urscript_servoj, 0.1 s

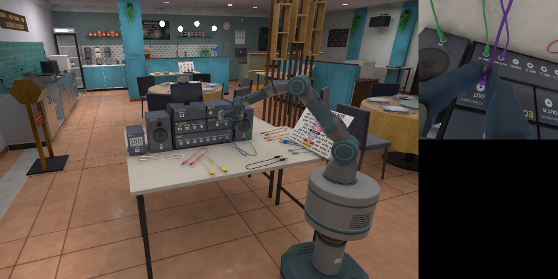R joints -46 36 82 -40 39 69, 614 455 955, 61 4 -80, -6 100 0, 10. Torso joints 65. Base. Camera -1007 956 1511, 91 -20 -36, -21 -98 -1
servoj([-0.7995, 0.6257, 1.4375, -0.7001, 0.6893, 1.1985])
rq_move(226)
set_torso([0.065])
set_base([0.000, 0.000, 0.0000])

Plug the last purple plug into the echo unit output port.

servoj([-0.7940, 0.6387, 1.4186, -0.6934, 0.6917, 1.1862])
rq_move(255)
